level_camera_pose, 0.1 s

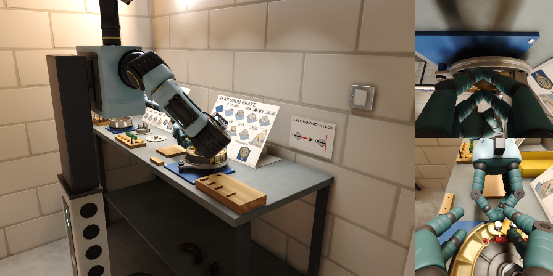R -71 413 1316, -49 56 67, 81 0 59, 54, tips 19 -35 131, 19 35 131, -19 44 131, -19 -35 131. L -76 443 1362, 46 64 -61, 80 0 60, 0, tips 19 5 131, 19 -7 132, -19 -6 131, -19 6 131. Base. Camera 527, 0 29 96, 100 0 0
R482603579451556567581500559054t500500500i500500500m500500500r500500500 L481611591546564439580500560000t500500500i500500500m500500500r500500500 B500500500

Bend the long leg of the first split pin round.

R482603580451556567581500559054t500501500m500493500 L481611591546565439580500560000t500494497i500510496m500508496r500491496
